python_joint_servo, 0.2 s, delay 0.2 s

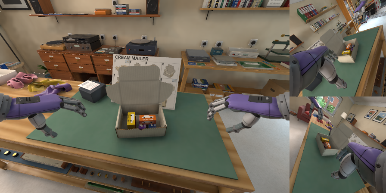R joints 89 96 -61 130 109 -39 -22, 411 -245 1006, 16 18 -97, 65 72 24, 46, tips 15 16 125, 21 78 126, 5 77 126, -13 78 122. L joints 98 97 -69 131 108 -39 -21, 409 246 1006, 17 -18 -97, -66 71 -25, 84, tips 15 3 124, 21 -96 125, 4 -96 125, -12 -96 122. Torso joints 400. Base. Head 0 38. Camera 183 0 1292, 79 0 -62, 0 -100 0
right.servo_j([1.558, 1.681, -1.058, 2.274, 1.907, -0.685, -0.379])
right.gripper.move(0.046)
right.move_thumb(0.015, 0.016, 0.125)
right.move_index(0.021, 0.078, 0.126)
right.move_middle(0.005, 0.077, 0.126)
right.move_ring(-0.013, 0.078, 0.122)
left.servo_j([1.713, 1.691, -1.210, 2.286, 1.887, -0.685, -0.361])
left.gripper.move(0.084)
left.move_thumb(0.015, 0.003, 0.124)
left.move_index(0.021, -0.096, 0.125)
left.move_middle(0.004, -0.096, 0.125)
left.move_ring(-0.012, -0.096, 0.122)
torso.move(0.400)
base.move(0.000, 0.000, 0.000)
head.move(0.001, 0.663)

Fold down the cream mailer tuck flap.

right.servo_j([1.558, 1.676, -1.056, 2.276, 1.897, -0.686, -0.368])
right.gripper.move(0.047)
right.move_thumb(0.015, 0.015, 0.125)
left.servo_j([1.712, 1.691, -1.212, 2.280, 1.895, -0.686, -0.371])
base.move(-0.010, -0.024, 0.057)
head.move(-0.001, 0.664)
